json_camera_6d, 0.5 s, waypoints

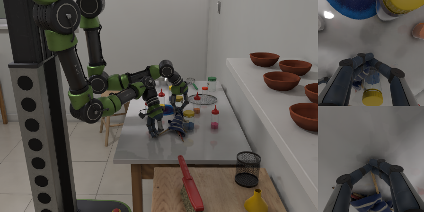R -16 134 1584, 1 93 37, -62 -28 74, 0, tips 0 -6 144, 12 4 146, -12 7 146. L 107 19 1742, 1 95 32, 97 -9 23, 0, tips 0 3 143, 12 -3 145, -12 -6 146. Base. Camera 728, -1 -93 -37
{"right": {"position": [-0.016, 0.134, 1.584], "rotation": [-0.788, 0.235, -0.570, -0.616, -0.281, 0.736], "gripper": 0.000, "thumb": [0.000, -0.006, 0.144], "index": [0.012, 0.004, 0.146], "middle": [-0.012, 0.007, 0.146]}, "left": {"position": [0.107, 0.019, 1.742], "rotation": [-0.252, -0.311, 0.917, 0.968, -0.092, 0.234], "gripper": 0.000, "thumb": [0.000, 0.003, 0.143], "index": [0.012, -0.003, 0.145], "middle": [-0.012, -0.006, 0.146]}, "base": [0.000, 0.000, 0.000]}

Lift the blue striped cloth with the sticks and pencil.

{"right": {"position": [-0.017, 0.136, 1.586], "rotation": [-0.782, 0.236, -0.576, -0.623, -0.279, 0.731], "gripper": 0.000, "thumb": [0.000, -0.004, 0.143], "index": [0.012, 0.004, 0.145], "middle": [-0.012, 0.005, 0.145]}, "left": {"position": [0.107, 0.020, 1.742], "rotation": [-0.244, -0.307, 0.920, 0.970, -0.084, 0.229], "gripper": 0.000, "thumb": [0.000, -0.004, 0.140], "index": [0.012, 0.003, 0.142], "middle": [-0.012, 0.003, 0.142]}, "base": [0.000, 0.000, 0.000]}
